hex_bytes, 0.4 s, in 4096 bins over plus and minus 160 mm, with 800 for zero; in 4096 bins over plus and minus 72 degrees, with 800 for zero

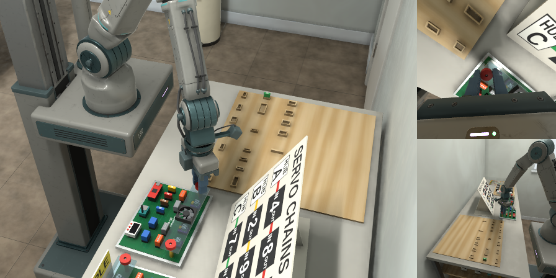R -17 922 855, 0 100 0, 42 0 -91, 23. Base. Camera 1835, 0 67 74, 100 0 0

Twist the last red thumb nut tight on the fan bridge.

7FF7FB803802803D1FFEF800800800
